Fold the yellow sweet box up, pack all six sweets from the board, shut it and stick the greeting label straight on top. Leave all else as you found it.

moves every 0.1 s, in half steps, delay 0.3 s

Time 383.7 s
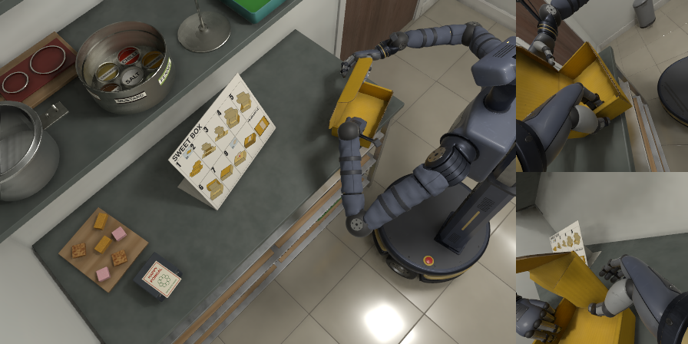C563 R566862529455540420411492545059t515507625i521580626m504580625r487581621l472582609e686861573 L566887474497600503453501412006t515465625i521443626m502444624r490461555l479462555e557869381

hold
hold
hold
hold
hold
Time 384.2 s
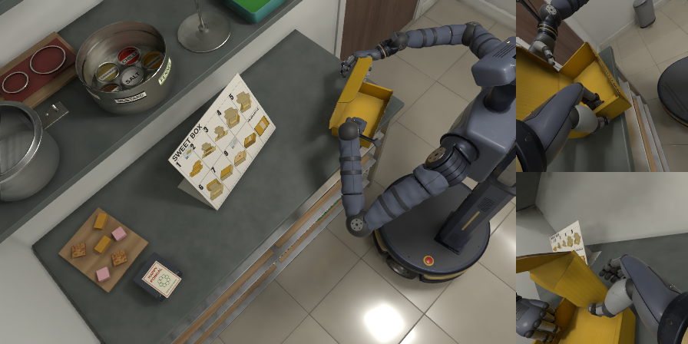C563 R566862529455540420411492545059t515506625i521580626m504580625r487581621l472582609e686861573 L566886474496600503453501412005t515463625i522443626m502443624r490460557l479463555e557869381

Rt501500499
hold
hold
Rt501501500
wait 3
R497502503t501501501
R503500507
R509500514t501502501
R514498521
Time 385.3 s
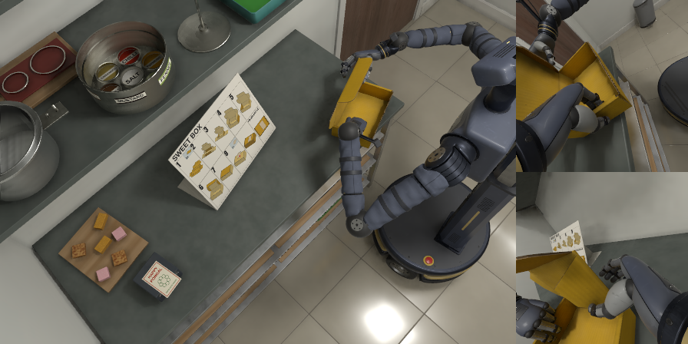C563 R566862529455540420411492545060t515506624i521580626m504580625r487581621l472582609e686861573 L566886474496600503453501412005t515463625i522443626m502443624r490460557l479463555e557869380

R518496530 L500530500
R520494541
R521496545500498500500t500499500
R521496543504496501500t499500500
R523496536510490502500t499503500
